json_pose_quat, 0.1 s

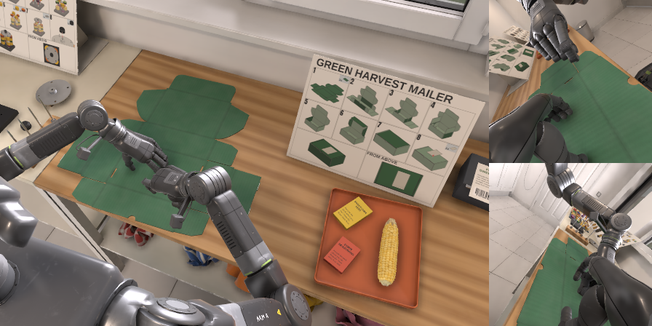R 374 10 825, 4 24 -97, 17 95 25, 30, tips 16 16 107, 16 78 108, 6 44 75, -10 40 66, -21 39 60. L 464 121 776, 1 -1 -100, -3 100 -1, 70, tips 15 -3 124, 21 -88 125, 4 -88 124, -12 -90 122, -28 -91 108. Base. Camera -32 -372 1728, 53 20 -83, 32 -95 -3
{"right": {"position": [0.374, 0.010, 0.825], "rotation": [0.011, 0.088, 0.988, 0.124], "gripper": 0.030, "thumb": [0.016, 0.016, 0.107], "index": [0.016, 0.078, 0.108], "middle": [0.006, 0.044, 0.075], "ring": [-0.010, 0.040, 0.066], "little": [-0.021, 0.039, 0.060]}, "left": {"position": [0.464, 0.121, 0.776], "rotation": [0.004, -0.017, 1.000, -0.003], "gripper": 0.070, "thumb": [0.015, -0.003, 0.124], "index": [0.021, -0.088, 0.125], "middle": [0.004, -0.088, 0.124], "ring": [-0.012, -0.090, 0.122], "little": [-0.028, -0.091, 0.108]}, "base": [0.000, 0.000, 0.000]}

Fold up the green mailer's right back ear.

{"right": {"position": [0.374, 0.032, 0.814], "thumb": [0.015, 0.016, 0.107], "middle": [0.006, 0.043, 0.075], "ring": [-0.010, 0.041, 0.066]}, "left": {"position": [0.462, 0.122, 0.765], "rotation": [0.000, -0.017, 1.000, 0.000], "gripper": 0.068, "thumb": [0.015, -0.006, 0.125], "index": [0.021, -0.089, 0.125], "middle": [0.004, -0.089, 0.125], "little": [-0.028, -0.091, 0.109]}}
